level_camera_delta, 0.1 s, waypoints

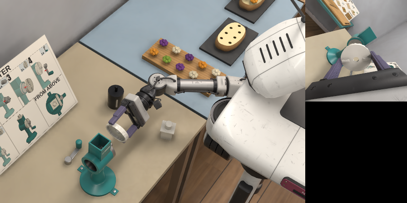R 38 1375 994, -56 18 -81, -45 -89 12, 83. Base. Camera 1532, 9 77 63, 99 -11 0

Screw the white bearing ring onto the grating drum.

R495505473484500511496 B500500500
